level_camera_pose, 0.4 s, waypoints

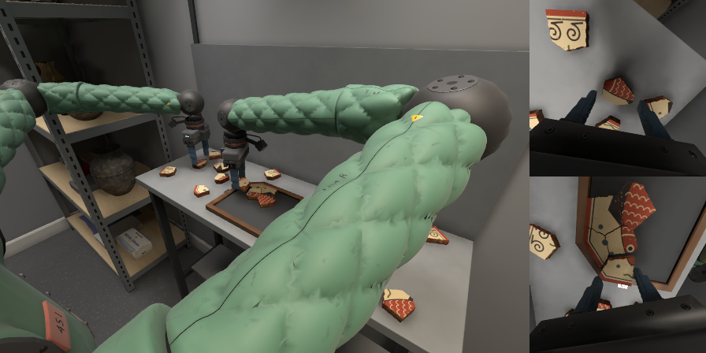R -91 415 682, 0 100 0, -21 0 -98, 55. L -258 427 877, 0 100 0, 34 0 94, 72. Base. Camera 1286, -1 51 86, 100 2 0
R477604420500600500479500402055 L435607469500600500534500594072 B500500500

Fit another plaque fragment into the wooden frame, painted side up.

R477605420500600500479500402045 L436610469
